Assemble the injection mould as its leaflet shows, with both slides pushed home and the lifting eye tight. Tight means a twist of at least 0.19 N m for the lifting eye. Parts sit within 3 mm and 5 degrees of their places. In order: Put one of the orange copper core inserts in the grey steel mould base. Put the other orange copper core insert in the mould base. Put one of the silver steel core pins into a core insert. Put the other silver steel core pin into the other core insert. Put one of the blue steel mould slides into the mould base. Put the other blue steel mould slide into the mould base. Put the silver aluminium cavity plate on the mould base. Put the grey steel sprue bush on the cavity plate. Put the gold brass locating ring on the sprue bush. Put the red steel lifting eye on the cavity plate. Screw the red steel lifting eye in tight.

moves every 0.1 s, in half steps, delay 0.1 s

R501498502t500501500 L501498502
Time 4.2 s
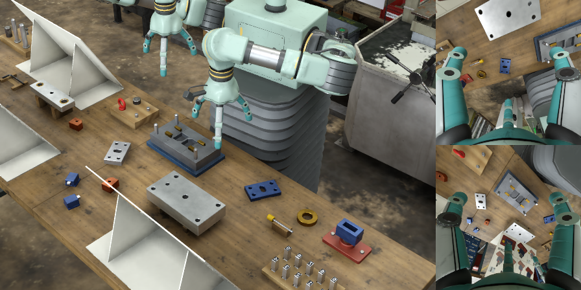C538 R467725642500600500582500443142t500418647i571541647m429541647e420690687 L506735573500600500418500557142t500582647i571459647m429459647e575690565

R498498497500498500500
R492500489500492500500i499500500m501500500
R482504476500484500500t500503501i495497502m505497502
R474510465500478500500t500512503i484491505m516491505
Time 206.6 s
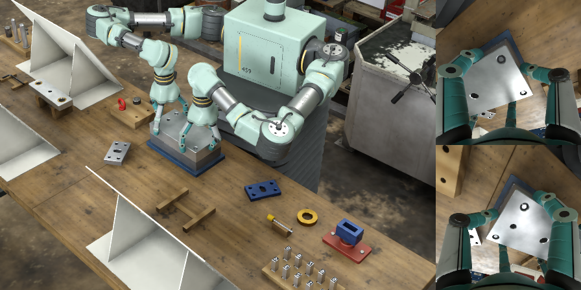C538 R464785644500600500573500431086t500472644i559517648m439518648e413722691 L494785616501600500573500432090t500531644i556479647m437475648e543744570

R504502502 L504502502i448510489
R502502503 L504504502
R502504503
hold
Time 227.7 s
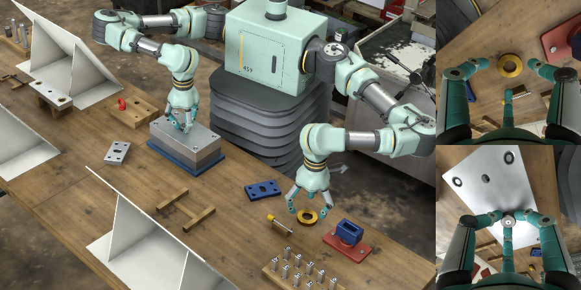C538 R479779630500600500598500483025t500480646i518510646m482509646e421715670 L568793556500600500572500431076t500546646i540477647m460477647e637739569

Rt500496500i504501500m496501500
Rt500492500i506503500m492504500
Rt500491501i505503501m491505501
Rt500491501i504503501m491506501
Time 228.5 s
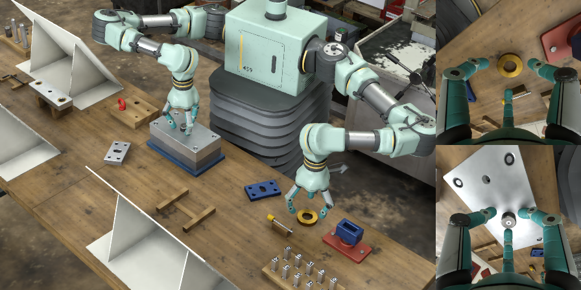C538 R478779630499600500598501483046t500467647i525514646m472516646e421715670 L568793556500600500572500431076t500546646i540477647m460477647e637739569

Rt500507498i494497498m507496498
Rt500509497i491495497m510494497
R501498502t500507498m509495497
R501494502t500497502i506503502m496502502
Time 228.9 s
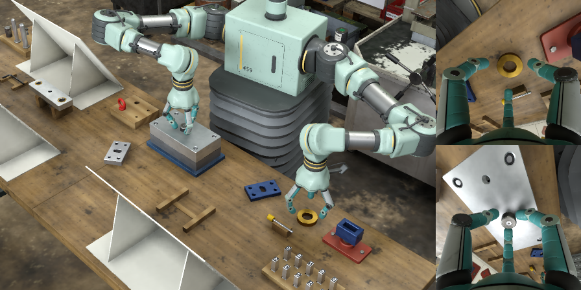C538 R478780630499600500598501483030t500475644i518510644m480511644e421715669 L568793556500600500572500431076t500546646i540477647m460477647e637739569

R502490503499500498500i509505503
R501486504
R500482503i503502501
R500478503
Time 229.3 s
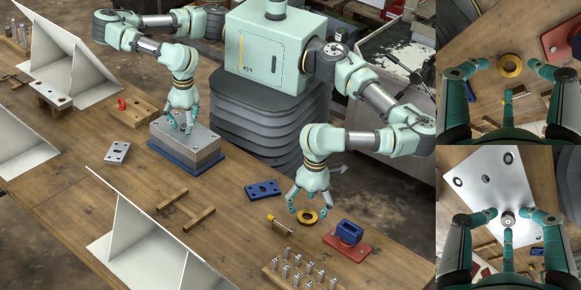C538 R479778630500600500598500483044t500470647i526515647m474515646e421715670 L568793556500600500572500431076t500546646i540477647m460477647e637739569

R500476500
R500474503
R498476501
R500478503
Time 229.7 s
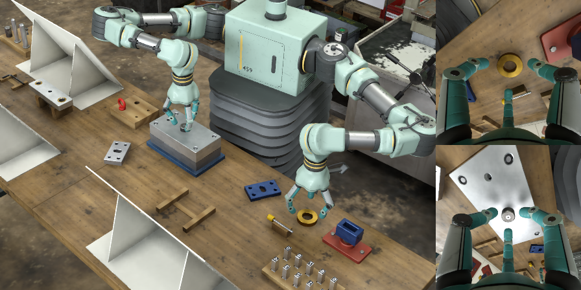C538 R479774630500600500598500483044t500470647i526515647m474515646e421712670 L568793556500600500572500431076t500546646i540477647m460477647e637739569

R500482503
R498484504
hold
hold
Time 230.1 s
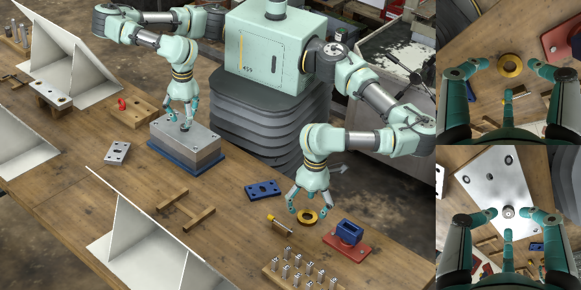C538 R478772630500600500598500483044t500470647i526515647m474515646e422711671 L568793556500600500572500431076t500546646i540477647m460477647e637739569

R500496503
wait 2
R496496508500494500500
R490496513500488500500
R480494520500480500500
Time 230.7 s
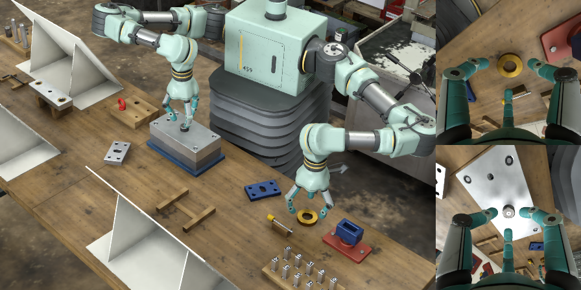C538 R478772630500600500599500484044t500470647i526515647m474515646e421710672 L568793556500600500572500431076t500546646i540477647m460477647e637739569

R472492526500474500500
R462492533500466500500
R457492540500460500500
R451494542500456500500
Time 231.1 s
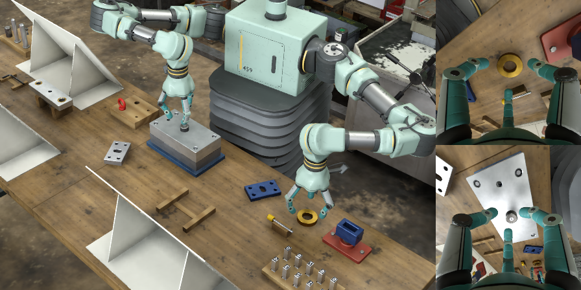C538 R473771634500600500600500500044t500470647i526515647m474515646e418709680 L568793556500600500572500431076t500546646i540477647m460477647e637739569

R450494543500454500500
R448494541501454502500
R450492540501454502500
R453494540501454502500
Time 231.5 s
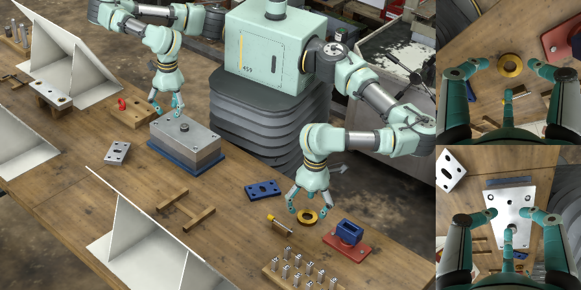C538 R465770641500600500597500526044t500470647i526515647m474515646e415709691 L568792556500600500572500431076t500546646i540477647m460477647e637739569

R454496542500454500500
R454496542500454500500e491498572
R452498543500454500500
R452496543500454500500
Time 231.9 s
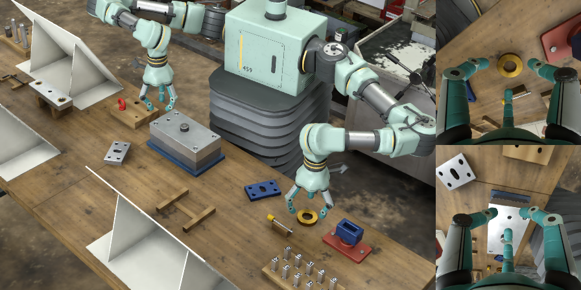C538 R457770647500600500586500550044t500470647i526515647m474515646e413708704 L568793556500600500572500431076t500546646i540477647m460477647e637739569

R452498543500452500500t500503500i497498500m503499500
R454498542500452500500t500504499i495497499m504498499 L501498502
R454500542500454500500t500502500i498499500m502499500 L501500502
R454502542501454502500 L501504502
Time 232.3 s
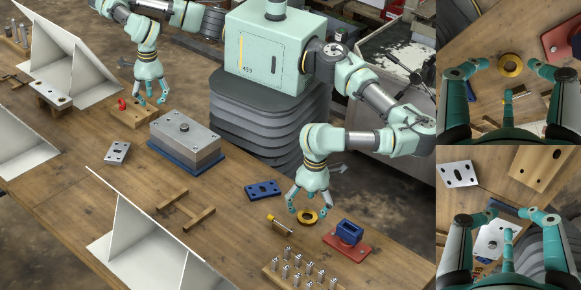C538 R449770654500600500569500572038t500473646i523513646m476514646e413710716 L568792556500600500572500431076t500546646i540477647m460477647e637739569

R453504540500454503500 L500508500
R454506539500454503500 L500510500
R456508541500454500500 L500512500
R457508540500454500500 L501512502
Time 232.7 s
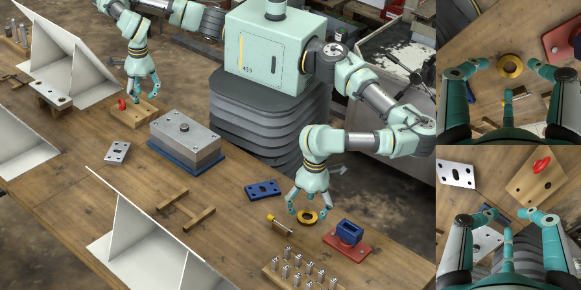C538 R441771661499600500548500588038t500473647i523513647m476514646e414713726 L568794556500600500572500431076t500546646i540477647m460477647e637740569

R457510540500452500500 L501514502
R457510540500452500500 L501514502
R459512538500452500500 L500516500
R458512537501454502500 L500514500
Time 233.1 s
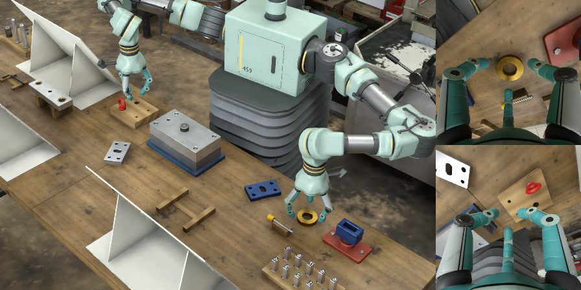C538 R434773667500600500523500597038t500473647i523513647m476514646e415717736 L568797556500600500572500431076t500546646i540477647m460477647e637741569

R458514537501454502500 L500514500
R459520536501454502500 L501512502
R464524535500456500500 L501512502
R469528528500460500500 L501510502
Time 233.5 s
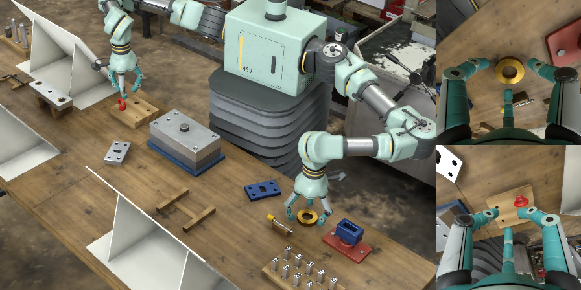C538 R427776673500600500496500600038t500473647i523513647m476514646e417722743 L567799556500600500572500431076t500546646i540477647m460477647e636742569

R475530524500466500500 L501510502
R480528517500474500500 L501508502
R488522514500482500500 L501506502
R493512510
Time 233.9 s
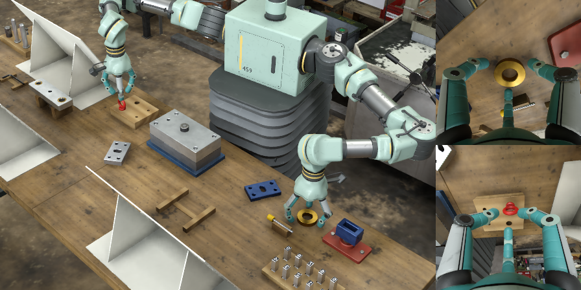C538 R423781676500600500477500597038t500473647i523513647m476514646e418725747 L567801556500600500572500431076t500546646i540477647m460477647e636743570

R498504507500494503500
hold
R503498500
R503496500500500500500
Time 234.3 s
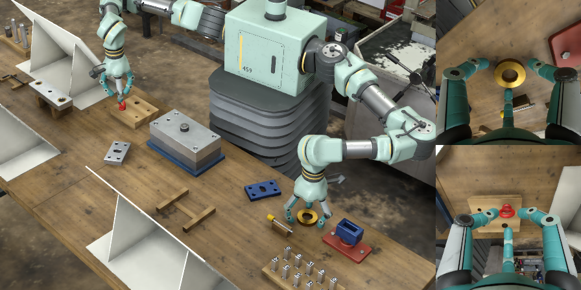C538 R422782677499600500474500596038t500473647i523513647m476514646e418726748 L567802556500600500572500431076t500546646i540477647m460477647e636743570

hold
Lt500492500i492504500m507504500
L503500500t500488500i489506500m510506500
Lt500488500i489506500m511506500
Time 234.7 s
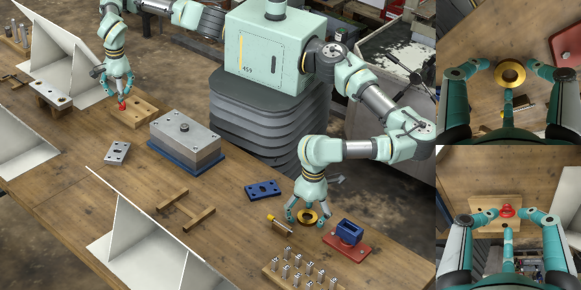C538 R422782677499600500474500597038t500473647i523513647m476514646e418726748 L567802556500600500572500431064t500539647i535480647m465480647e636743570

Lt500489500i489506500m511506500
Lt500499499i498501499m502501499
Lt500496498i495503497m506504497
Lt500492496i490506495m512507495
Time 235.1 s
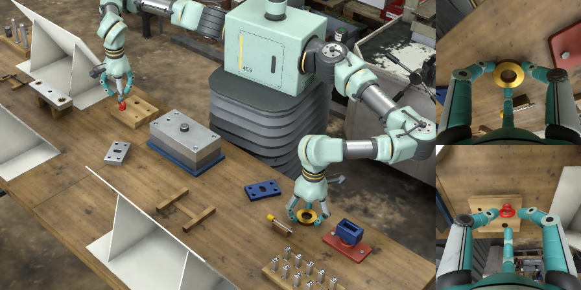C538 R422782677499600500474500597038t500473647i523513647m476514646e418726748 L567802556500600500572500431053t500534646i529483646m469482646e637743570

R501498502 Lt500491497i489506496m512508496
hold
R501498502
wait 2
L501494502
L501488502
L501484502
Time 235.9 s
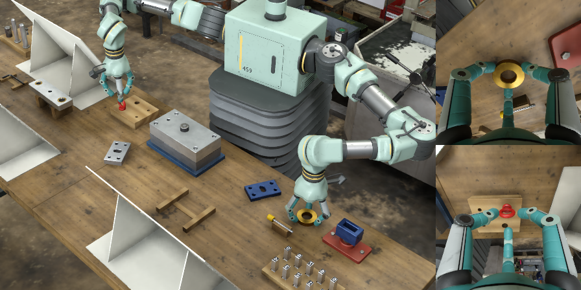C538 R422782677499600500474500597038t500473647i523513647m476514646e418726748 L568802556500600500572500431051t500533646i529483646m470483646e637743570

L501478502
L502476503
L501474502
L501474502
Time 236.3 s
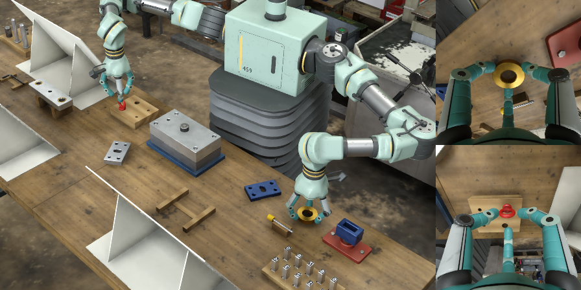C538 R422782677499600500474500597038t500473647i523513647m476514646e418726748 L568798556500600500572500431051t500533646i529483646m470483646e637742570

L501474502
L501474502500502500500
L501476502i491506497m510508496
L504480502
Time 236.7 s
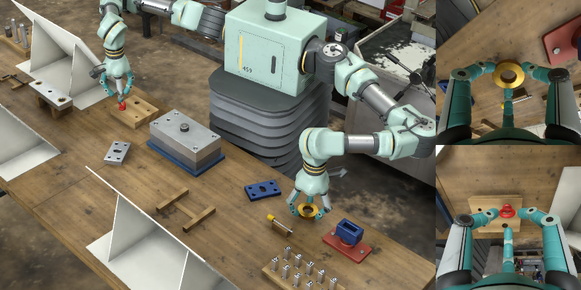C538 R422782677499600500474500597038t500473647i523513647m476514646e418726748 L568795556500600500572500431051t500533646i529483646m470483646e637740569

L504484502
L503486500
hold
hold
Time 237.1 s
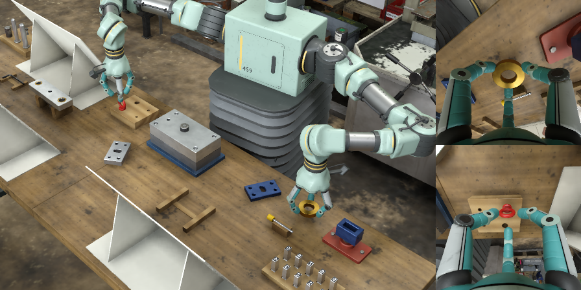C538 R422782677499600500474500597038t500473647i523513647m476514646e418726748 L568793556500600500572500430051t500534646i529484646m470483646e637739569

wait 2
L496490505
L490482510
L482472516
L474464522500502500500
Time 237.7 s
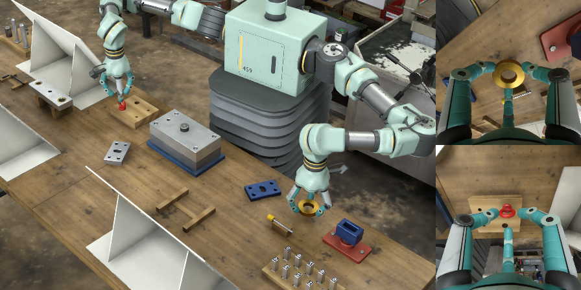C538 R422782677499600500474500597038t500473647i523513647m476514646e418726748 L567792556500600500572500431051t500534646i529484646m470483646e636739569

L467454530
L462448533500504500500
L458446537
L454446539500504500500
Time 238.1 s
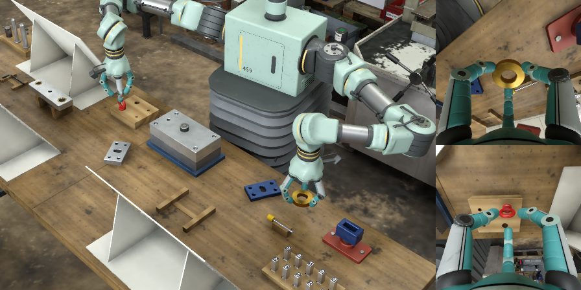C538 R422782677499600500474500597038t500473647i523513647m476514646e418726748 L561785561500600500571500429051t500534646i529484646m470483646e630737565

L451452542500504500500
L450456543500506500500
L445464547500506500500
L443468551500506500500m510509497
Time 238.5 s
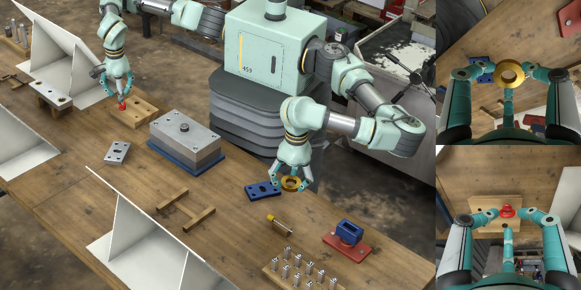C538 R422782677499600500474500597038t500473647i523513647m476514646e418726748 L553777567500600500569500428051t500534646i529484646m470483646e620734561

L443472553500508500500
L444474552501508502500
L444474552501510502500
L443476551501510502500
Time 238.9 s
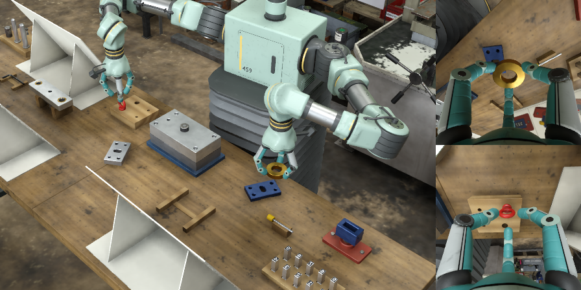C538 R422782677499600500474500597038t500473647i523513647m476514646e418726748 L543773576500600500566500425051t500534646i528484646m470484646e607732558

L443478551500510500500
L444482549500510500500
L445484549500510500500
L445486549501510502500
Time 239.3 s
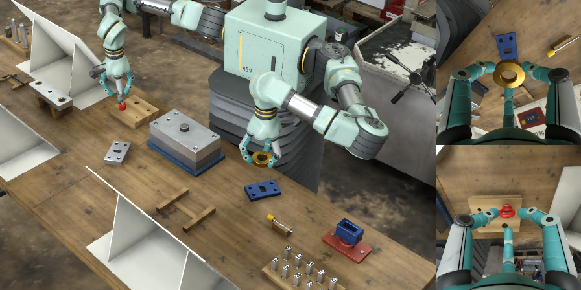C538 R422782677499600500474500597038t500473647i523513647m476514646e418726748 L533770584500600500561500421051t500534646i528484646m470484646e593731557

L444486549501510502500
L445486549501510502500
L443486551500512500500
L441488552500512500500
